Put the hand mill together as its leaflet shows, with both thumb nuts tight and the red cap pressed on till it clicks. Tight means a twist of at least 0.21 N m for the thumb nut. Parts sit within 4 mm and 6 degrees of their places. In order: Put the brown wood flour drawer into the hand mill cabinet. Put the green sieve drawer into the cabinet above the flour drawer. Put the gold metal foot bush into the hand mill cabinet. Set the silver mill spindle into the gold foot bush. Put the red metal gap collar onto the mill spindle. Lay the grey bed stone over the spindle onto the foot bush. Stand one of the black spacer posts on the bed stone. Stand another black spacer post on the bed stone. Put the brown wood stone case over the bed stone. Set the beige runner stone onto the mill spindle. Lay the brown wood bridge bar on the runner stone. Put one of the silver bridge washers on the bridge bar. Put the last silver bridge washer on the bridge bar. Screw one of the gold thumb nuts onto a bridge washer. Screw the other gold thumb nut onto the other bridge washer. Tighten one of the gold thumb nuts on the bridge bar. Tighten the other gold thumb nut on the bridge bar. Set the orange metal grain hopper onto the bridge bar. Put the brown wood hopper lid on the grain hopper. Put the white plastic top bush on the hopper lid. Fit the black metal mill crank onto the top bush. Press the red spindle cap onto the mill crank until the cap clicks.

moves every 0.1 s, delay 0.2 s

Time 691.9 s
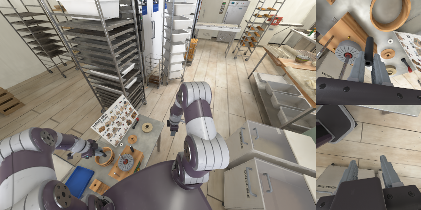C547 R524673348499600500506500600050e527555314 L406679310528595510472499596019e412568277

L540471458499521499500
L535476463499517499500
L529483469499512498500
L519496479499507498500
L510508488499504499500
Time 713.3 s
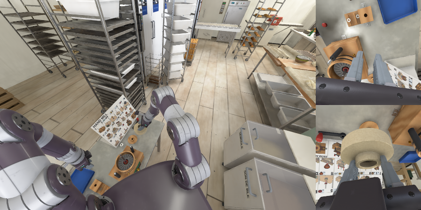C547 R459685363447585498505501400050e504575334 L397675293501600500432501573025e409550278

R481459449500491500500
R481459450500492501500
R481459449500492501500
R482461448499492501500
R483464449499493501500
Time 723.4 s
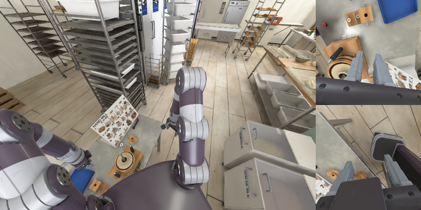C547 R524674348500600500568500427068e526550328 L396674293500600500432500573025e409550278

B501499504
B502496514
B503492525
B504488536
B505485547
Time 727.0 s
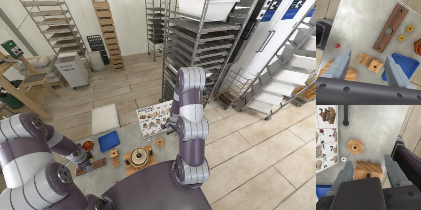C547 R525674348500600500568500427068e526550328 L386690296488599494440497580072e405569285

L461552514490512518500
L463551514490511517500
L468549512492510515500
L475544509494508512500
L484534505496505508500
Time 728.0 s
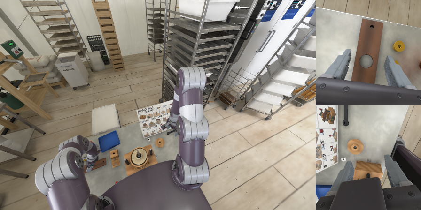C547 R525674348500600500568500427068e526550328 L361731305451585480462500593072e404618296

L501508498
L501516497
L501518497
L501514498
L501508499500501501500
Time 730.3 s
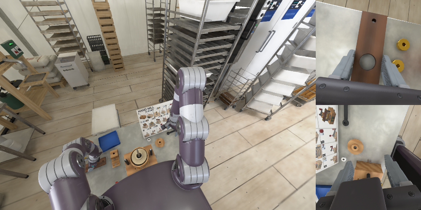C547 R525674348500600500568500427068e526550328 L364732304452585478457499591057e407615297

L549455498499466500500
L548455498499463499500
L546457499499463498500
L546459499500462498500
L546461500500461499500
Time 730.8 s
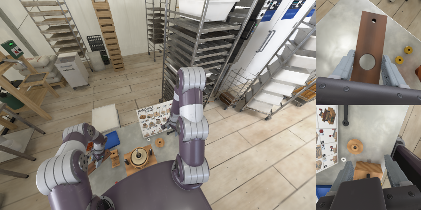C547 R524674348500600500568500427068e526550328 L387709304470585456416498554057e416595303

Re499500500 L544463500499462499500e503471502
Re499500500 L542464501499462498500e500469502
Re499500500 L542464502499462498500e499469498
Re499500500 L542464503500462499500e501468494
Re500500500 L542463503500462499500e502467490
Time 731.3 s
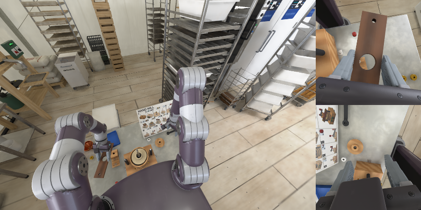C547 R525674348500600500568500427068e526550328 L408691305502585448400499495057e419581303

L542462504500462498500e505467484
L543462505500461498500e507468479
L543462506500462499500e510468476
L543463506500462499500e513468474
L543462507500462498500e516468470
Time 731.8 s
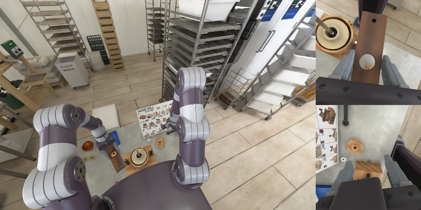C547 R525674348500600500568500427068e526550328 L433670307537585464431499428057e424560293

L543461508500462498500e520468466
Re500500500 L543461509500463499500e523468464
L540467507500468499500
L535478505500475498500
L527495504501481498500
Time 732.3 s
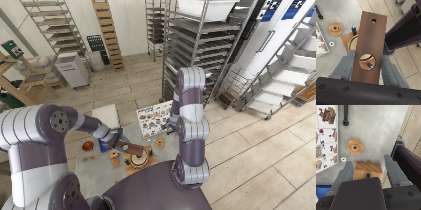C547 R525675348500600500568500427068e526550328 L453653312551586493486500401057e433546279

L518513502501484499500
L509533502500481499500
L501547501500480499500
L497548499500485500500
L496541497501493501500
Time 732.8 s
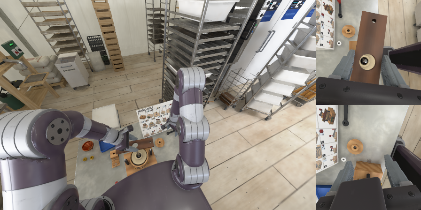C547 R524675348500600500568500427068e526550329 L466658315551585514527499404057e438548279

L499537497
L500535498501499501500
L501532499
L501526499
L500515498
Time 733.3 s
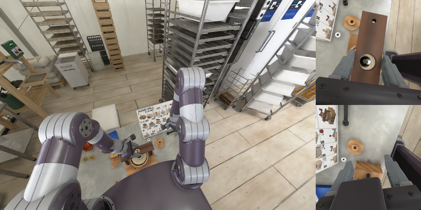C547 R524675348500600500568500427068e526550329 L466678314550585519536500407057e438562287

hold
hold
hold
L500500499
hold
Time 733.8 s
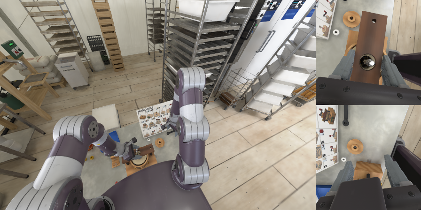C547 R524675348500600500568500427068e526550329 L466685314549585520537500407057e438568290

hold
L499500499
L499501499
L499503498
L499505498
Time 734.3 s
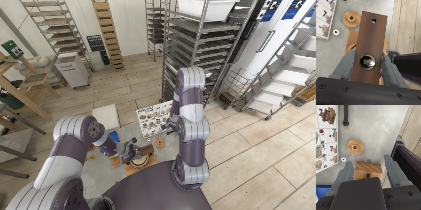C547 R524675348500600500568500427068e526550328 L466686314549585520537500407057e438569290

L499505499500500500500
L499504499
L500505499
L500505499
hold
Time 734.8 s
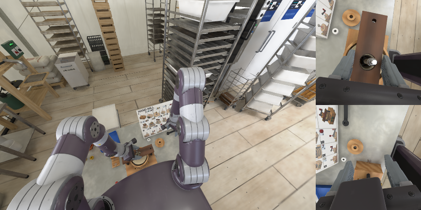C547 R524675348500600500568500427068e526550328 L465689314549585519537500407057e438572292

hold
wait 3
L499499499
hold
L499499498
hold
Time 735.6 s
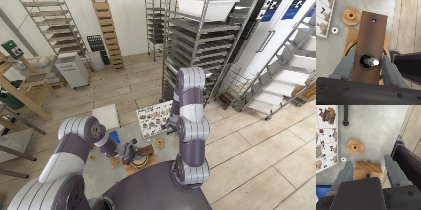C547 R524675348500600500568500427068e526550328 L465690314549585519537500407057e437572292

hold
L500506499
L500513499
L500512499
L499508499
hold
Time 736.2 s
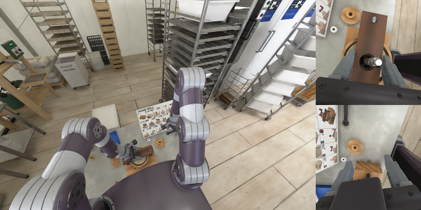C547 R524675348500600500568500427068e526550328 L465694314549585519537500407057e437576293

hold
L500500499
hold
L500500499500500500515
hold
hold
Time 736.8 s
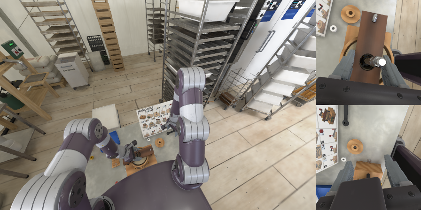C547 R524675348500600500568500427068e526550329 L465695314549585519537500407057e437577294

hold
L498498498
L487491494
L477482490
L478474491499500502500
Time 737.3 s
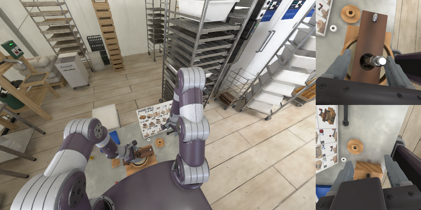C547 R524675348500600500568500427068e525550328 L463694313549585520537500407072e435576293

L482471493498500503500
L480478495498500504500
L474489497498500505500
L458501498496500508500
L443511497495500511500
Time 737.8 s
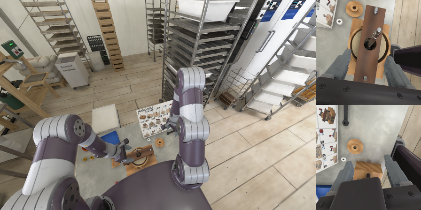C547 R524675348500600500568500427068e526550329 L451682311544588518537500407072e428564287

L435521496495500514500
L436529496494500515460
L446535496494500515460
L458539497495500514464
L471546497495500514500
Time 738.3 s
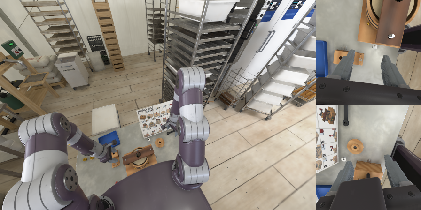C547 R525675348500600500568500427068e526550328 L421694309524597509537499407032e414571292

L482552496495499513500
L491555497496499512500
L496553498497500511500
L499543499499500508500
L500530500500500504500
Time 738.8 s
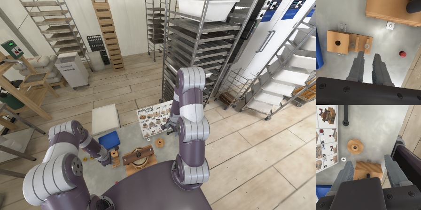C547 R525675348500600500568500427068e526550328 L412722308504600500538499407021e413595300

L500516500500500502500
hold
hold
L500499499
hold
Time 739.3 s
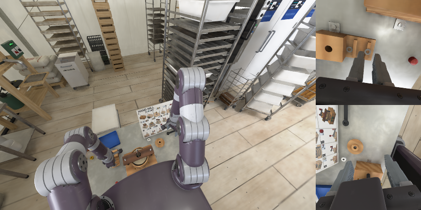C547 R525675348500600500568500427068e526550328 L412731308500600499538499407021e415604300

hold
L500509500
L500518500
L499519499
L499515499
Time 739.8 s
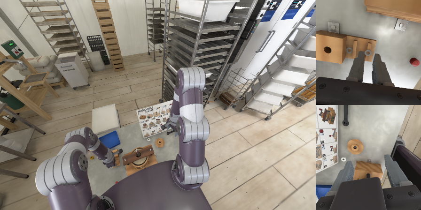C547 R525675348500600500568500427068e526550329 L411733308500600499538499407021e415605300

L499508499
hold
hold
L500499499501500500479
hold
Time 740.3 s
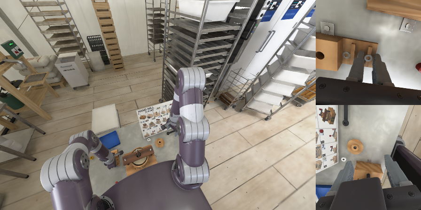C547 R525675348500600500568500427068e526550328 L411739308500600500538500407021e415612300

L500499500
hold
hold
hold
L500483499500501500500
L500466499500503500500
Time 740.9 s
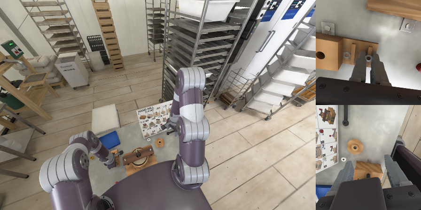C547 R525675348500600500568500427068e526550328 L411739308500600500538500407015e415612300

L502450498500507500500
L505441497499512500500
L510437497499515500500
L517440497499516500500
L525446497499516500500
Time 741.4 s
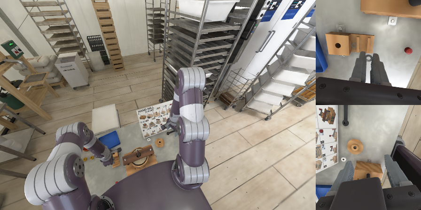C547 R525675348500600500568500427068e526550328 L412716308500600501525501403015e416593299

L532454495499516499500
L541460492499515499500
L547464491499514499500
L544473492499512499500
L536483493499508499500
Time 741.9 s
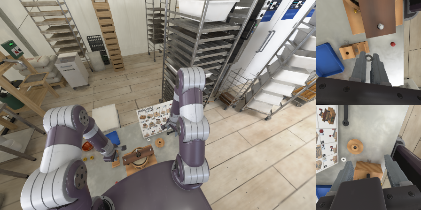C547 R525675348500600500568500427068e526550328 L428690307499600501497501400015e429565297

L523498495500504499500
L512508497500502499500
L504508497
L501502498500501500500
hold
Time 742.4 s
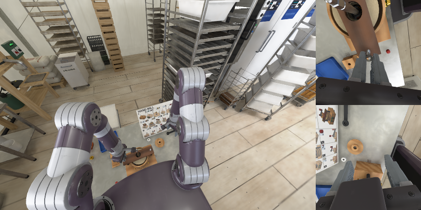C547 R524675348500600500568500427068e525550329 L442687305500600500486500401015e441560296

hold
hold
L499501499
L498503499
L498504499
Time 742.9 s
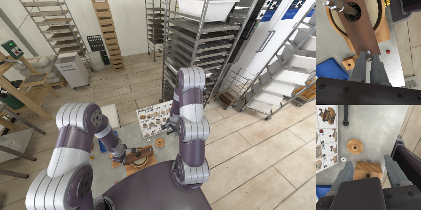C547 R524675348500600500568500427068e526550328 L442687305500600500486500401015e442560296

L499505499
L500505499
L500504499
L500503499
hold
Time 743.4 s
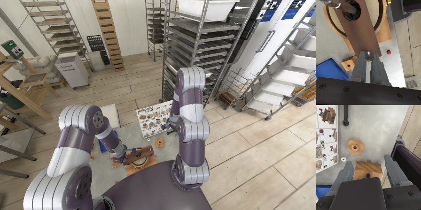C547 R524675348500600500568500427068e526550328 L441690305500600500486500401015e442563296

hold
hold
L499500499
L500502498
L500502498
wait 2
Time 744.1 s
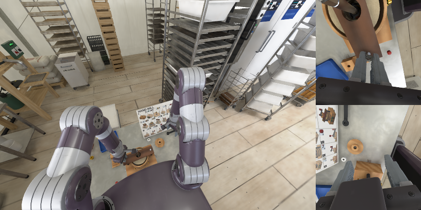C547 R524675348500600500568500427068e526550328 L442691305500600500486500401015e442564296

L500500499
L500501499
L500502499
L500503499
L500504499
L500504498
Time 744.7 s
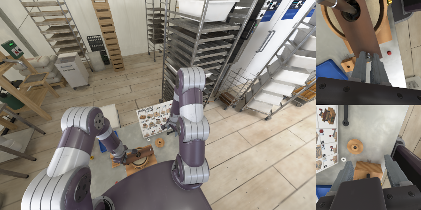C547 R524675348500600500568500427068e526550328 L442692305500600500486500401015e442565296

L500504499
L500504499
L500503499
hold
hold
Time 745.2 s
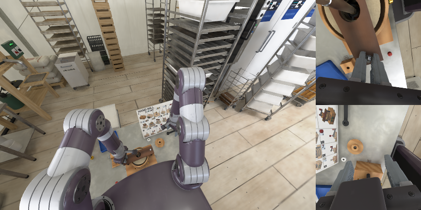C547 R524675348500600500568500427068e526550328 L442694305500600500486500401015e442568296

L500500499500500500515
L500500499500500500507
L500500499
L500500499500500500506
hold
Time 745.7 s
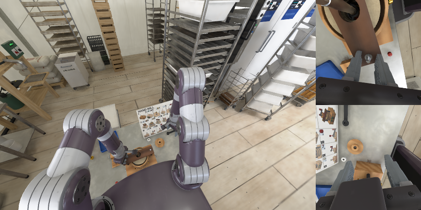C547 R524675348500600500568500427068e526550329 L442694305500600500486500401022e442568296

hold
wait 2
R500498499 L500497499
R500495499e500496500 L500495499e500496500
R500494499e500495501 L499495498
hold
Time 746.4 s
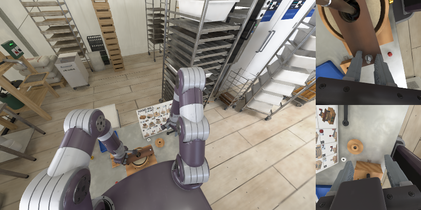C547 R524675348500600500568500427068e526550328 L442694305500600500486500401028e442567296

L500499499
hold
hold
hold
hold
